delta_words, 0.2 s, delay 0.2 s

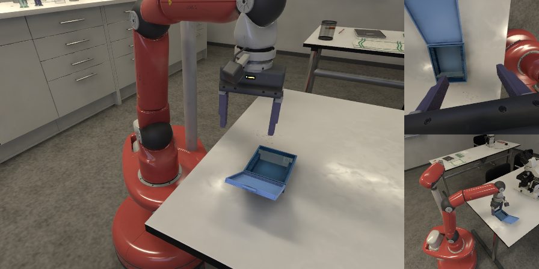R 89 261 451, -1 100 0, -95 -1 32, 86. Camera 368, 0 54 84, 100 0 0

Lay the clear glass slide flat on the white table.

R right 71 down 33 away 13 cw 11
